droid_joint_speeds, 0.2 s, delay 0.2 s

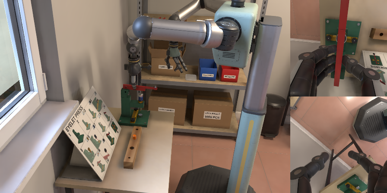R joints 98 51 -116 120 -71 -5 3, 431 -249 203, -1 0 -100, -90 44 0, 39, tips 0 -29 145, 23 102 129, 0 27 147, -23 102 129. L joints 100 30 -114 98 -66 8 82, 535 142 223, -1 -7 -100, -25 97 -7, 6, tips 0 13 144, 23 -10 146, 0 -10 147, -23 -11 146. Torso joints 824. Base. Camera -59 1522 944, 32 -83 -47, -93 -37 1

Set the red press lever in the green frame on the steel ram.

[0.00, 0.00, 0.00, 0.00, 0.00, 0.00, 0.00, 0.69, 0.000, 0.000, 0.000, 0.000, 0.000, 0.000, 0.000, 0.000, 0.000, 0.000, 0.000, 0.000, -0.03, -0.03, -0.01, -0.06, 0.00, 0.04, -0.03, 1.00, 0.000, 0.000, 0.000, 0.000, 0.000, 0.000, 0.000, 0.000, 0.000, 0.000, 0.000, 0.000, 0.000, 0.000, 0.000, 0.00]
